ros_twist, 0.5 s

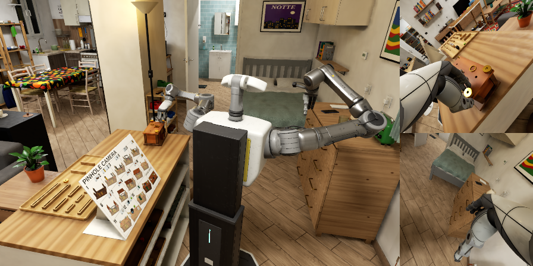R 546 -238 327, 0 0 -100, 100 0 0, 104, tips 9 -10 133, 25 112 135, 7 113 135, -11 113 131. L 419 698 119, 0 0 -100, 100 3 0, 27, tips 15 -29 134, 26 -73 135, 7 -72 136, -11 -43 71. Base. Camera -930 -368 808, 79 44 -42, 49 -87 0

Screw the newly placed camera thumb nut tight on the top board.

right_twist: {linear: {x: 0.000, y: 0.001, z: 0.000}, angular: {x: 0.00, y: 0.00, z: 0.00}}
right_gripper: {position: 0.104}
right_thumb: {thumb_x: 0.000, thumb_y: 0.000, thumb_z: 0.000}
right_index: {index_x: 0.000, index_y: 0.000, index_z: 0.000}
right_middle: {middle_x: 0.000, middle_y: 0.000, middle_z: 0.000}
right_ring: {ring_x: 0.000, ring_y: 0.000, ring_z: 0.000}
left_twist: {linear: {x: 0.000, y: 0.001, z: 0.000}, angular: {x: 0.01, y: -0.01, z: -0.21}}
left_gripper: {position: 0.005}
left_thumb: {thumb_x: 0.000, thumb_y: -0.011, thumb_z: -0.001}
left_index: {index_x: -0.001, index_y: 0.006, index_z: 0.000}
left_middle: {middle_x: -0.001, middle_y: 0.009, middle_z: -0.001}
left_ring: {ring_x: 0.000, ring_y: 0.000, ring_z: 0.000}
cmd_vel: {linear: {x: 0.000, y: 0.000}, angular: {z: 0.000}}
